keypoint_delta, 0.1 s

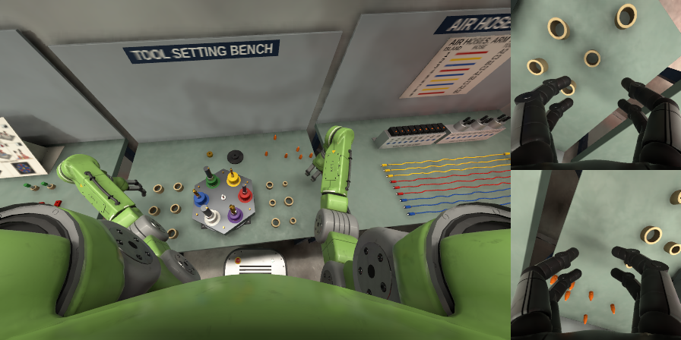R 292 714 393, -1 100 0, -82 -1 -57, 46, tips 18 -31 146, 18 30 146, -18 31 147, -18 -31 146. L -534 699 260, 0 100 0, -71 0 -71, 71, tips 18 43 146, 18 -43 147, -18 -43 147, -18 43 147. Base. Head 0 60. Camera 860, 0 87 50, 100 0 0

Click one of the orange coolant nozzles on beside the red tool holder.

R533516508504500498500502505t500500500i500500500m500500500r500500500 L500500500497500497504500503i500500500m500500500r500500500 B500500500
